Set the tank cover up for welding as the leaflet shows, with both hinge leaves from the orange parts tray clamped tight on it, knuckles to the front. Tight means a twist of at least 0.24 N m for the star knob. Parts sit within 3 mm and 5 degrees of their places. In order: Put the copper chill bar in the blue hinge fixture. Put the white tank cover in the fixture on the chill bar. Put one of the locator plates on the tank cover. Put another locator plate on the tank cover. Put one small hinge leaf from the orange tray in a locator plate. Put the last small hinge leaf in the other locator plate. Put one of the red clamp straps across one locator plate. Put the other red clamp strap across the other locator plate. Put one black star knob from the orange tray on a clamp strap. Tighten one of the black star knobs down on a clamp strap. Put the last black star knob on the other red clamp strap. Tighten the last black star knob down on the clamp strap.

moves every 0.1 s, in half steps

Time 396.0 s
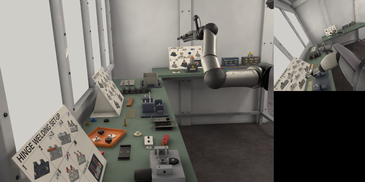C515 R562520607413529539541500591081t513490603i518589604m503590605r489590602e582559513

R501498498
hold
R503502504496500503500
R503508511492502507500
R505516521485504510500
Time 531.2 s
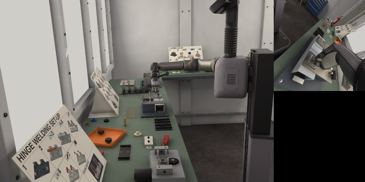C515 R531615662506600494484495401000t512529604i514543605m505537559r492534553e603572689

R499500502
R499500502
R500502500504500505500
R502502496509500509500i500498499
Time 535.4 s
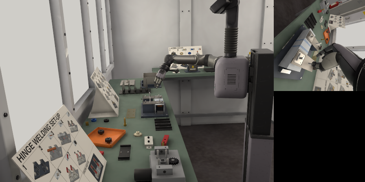C515 R531601662465593513464500407011t512523604i513556605m505537562r492534555e624566694

R498494499498482478500
R497496501497476469500
R497496501496472466500
R497496501494472465500
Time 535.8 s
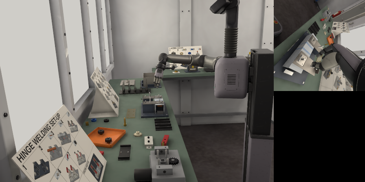C515 R531600662481598507479503402011t512523604i513556605m505537562r492534555e615567693

R497494501492470464500
R500496500491472466500
R500510500493478476500
R501522498496488486500
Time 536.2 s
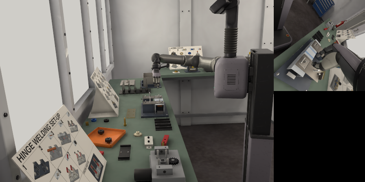C515 R532601662498600500495500400011t512523604i513556605m505537562r492534555e604566690

R501520498
hold
hold
hold
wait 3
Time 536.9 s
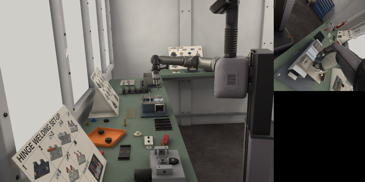C515 R532603662500600500496500400011t512523604i513556605m505537562r492534555e603567689

R501512498501500498500
R503526499e498516499
R503548499
R502560501500498500500
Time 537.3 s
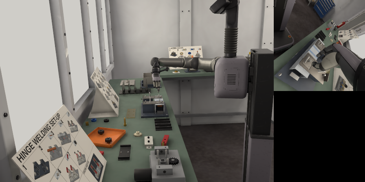C515 R532609662500600500496500400011t512523604i513556605m505537562r492534555e603569689

R500558500
R501544498
R500524496
hold
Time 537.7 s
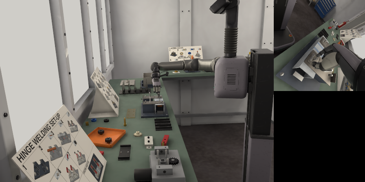C515 R532616663500600500497500400011t512523604i513556605m505537562r492534555e603572689

hold
hold
R501498498
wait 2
Rt500504500i500495500
hold
Ri500495500
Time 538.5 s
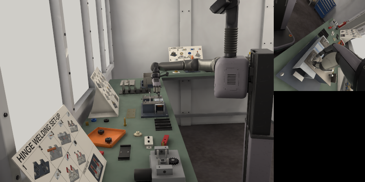C515 R532616663500600500497500400007t512526604i513552605m505537562r492534555e603572689

Rt500503500i500495500
Rt500503500i500495500
Rt500503500i501494500
Rt500503500i501494499
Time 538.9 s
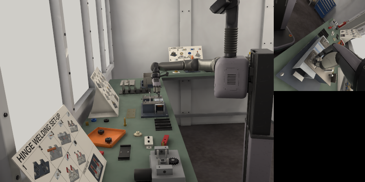C515 R532616663500600500497500400001t513529604i513547606m505537562r492534555e603572689

Ri500499499
Ri500497499
Rm500500499r500500499
Ri501496499m500500498r500500498
R500498500
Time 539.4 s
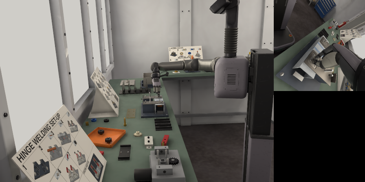C515 R532616663500600500497500400000t512529605i513547606m505537561r492534554e603572689

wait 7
R499498497t501502499i500498499m500500499
Rt500501500i500499500m500500499
Rt500499500i500501500m500500501
Rt500498500i500502500m500500501
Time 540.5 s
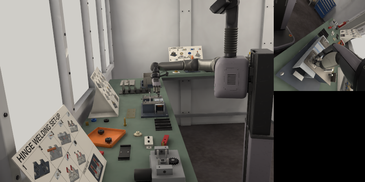C515 R532616663500600500497500400001t513528605i514547606m505537560r492534553e603572689

Rt500496500i500503500
Rt500495500i500505500
Ri499508500m500500501r500500501
Ri499506500r500500502
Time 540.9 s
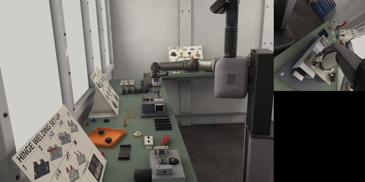C515 R532616663500600500497500400008t513524605i514552606m505537561r492534553e603572689

Rm500500501
Rm500500501
hold
R501488498
R503476499
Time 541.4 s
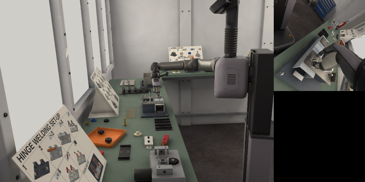C515 R532616663500600500497500400011t513523605i513555606m505537562r492534555e603572689

R504458497502506508500
R504448497506510514500
R505450496507516524500
R506458497509520530500
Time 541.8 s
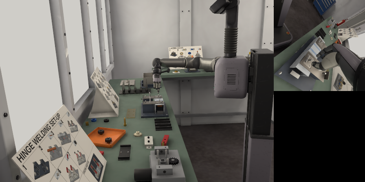C515 R532608663493600503491502400011t513523605i513555606m505537562r492534555e607569691

R506466497510522533500
R505472496509520534500
R505478496507518529500
R502482496506514523500
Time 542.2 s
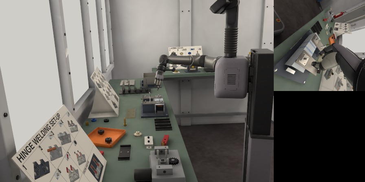C515 R532603663474596511478505403011t513523605i513555606m505537562r492534555e618567693

R502486496503512520500
R502486496501510519500
hold
hold
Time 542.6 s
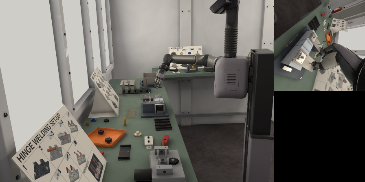C515 R532601663465593514472503404011t513523605i513555606m505537562r492534555e623566694

hold
hold
hold
hold
Rt500497501i500505501m500500504
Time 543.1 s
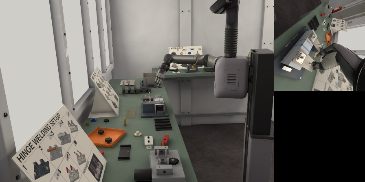C515 R532601663464592514471503404011t513523605i513556606m505537562r492534555e623566694

Rt500487502i500516502m499503519
Rt500475500i502525500m498522536
Rt500472498i505526498m498543537
Rt500478497i505519497m500545523
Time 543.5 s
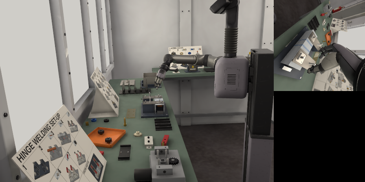C515 R532601663464592514471503404065t512497605i516583606m503565603r492534555e623566694

Ri505510498m502533507
Rm502517500
hold
hold
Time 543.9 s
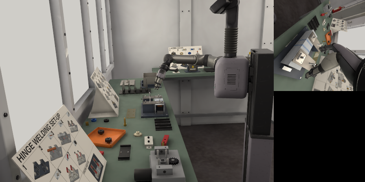C515 R532601663464592514471503404081t512490603i520589604m505589605r492534555e623566694

B502505507
B506514519
B510525533
B513534547
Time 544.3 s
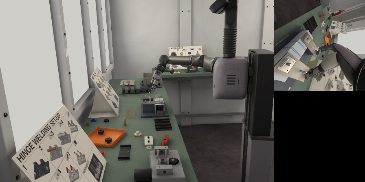C515 R522601649463592511479503402081t512489603i520589604m505590605r492534555e613566688

B515542558
R499498497502500501500 B517547565
B518551570
B519552572
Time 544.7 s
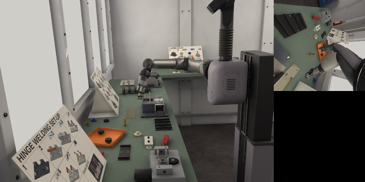C515 R497601605462592504499503400081t512489603i520589604m505590605r492534555e581566664

B518551570
B517548565
R504498500 B515542557
B513533546
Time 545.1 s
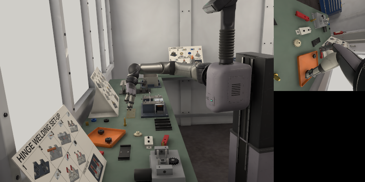C515 R484601560462592497518504402081t512489603i520589604m505590605r492534555e554566633

B509524534
B505514520
hold
hold
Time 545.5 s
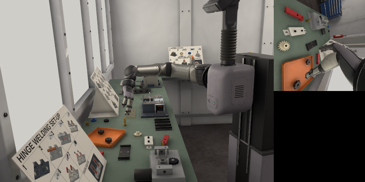C515 R482601548462592495523504403081t512489603i520589604m505590605r492534555e546566622

hold
hold
hold
hold
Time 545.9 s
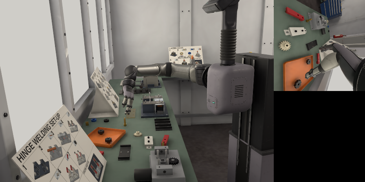C515 R482601549462592495523504403081t512489603i520589604m505590605r492534555e546566622

hold
hold
hold
hold
R493498487500502500500t500513501i500489501m500491500
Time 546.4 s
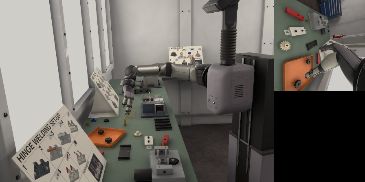C515 R482601549462592495522504403081t512490603i520589604m505590605r492534555e546566622

R484500475498506499500t500516501i500486501m500488500
R467500452497510501500t500515501i500487500m500488500
R450500432496516500500t500512500i500489500m500488500
R435498415491524500500t500506500i500489500m500488500
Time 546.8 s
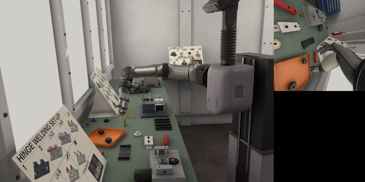C515 R475601541462592495516501401052t512508605i520571605m505574605r492534555e540566617

R429500405488530501500t500506500i500495500m500489500
R426498401487534500500t500505500i500495500m500495500e435504426
R426498401488536501500t500503500i500498500m500499500e440506422
R426502401493538501500t501514498i500492499m500494499r500500499
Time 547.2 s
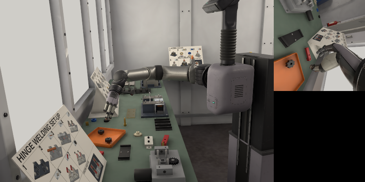C515 R462601524462592497495495400040t512513605i520565605m505566605r492534555e528567605

R426510401497538501500t500504500i500498500m500497500r500500501
R432534407502536501500t501515497i500492499m500491498r500500499
R441558416506534501500t500494501i500503501m500502501r500500501
R451576430509528500500e471520407
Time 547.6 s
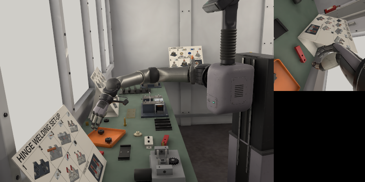C515 R450608509463593506474496403028t513521604i520561605m505562605r492534555e519567587

R461580445511524501500i500505500e477528412
R476570464
R490552481504508502500
R497528494
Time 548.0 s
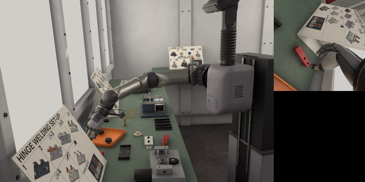C515 R446619503464592513466500406038t513514605i520564605m505565606r492534556e516571576

hold
hold
hold
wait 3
R505510498
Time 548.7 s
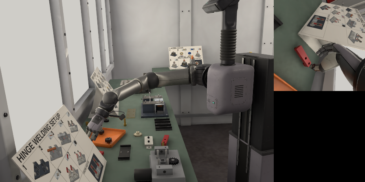C515 R445621503463592513466500406038t513514605i520564605m505565606r492534556e516572575

R505524498
R505546498
R504558497
R504558497
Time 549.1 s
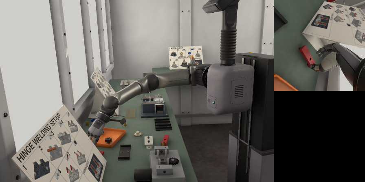C515 R446627503464592513466500406038t513514605i520564605m505565606r492534556e517574575

R503544499
R503524499
hold
hold
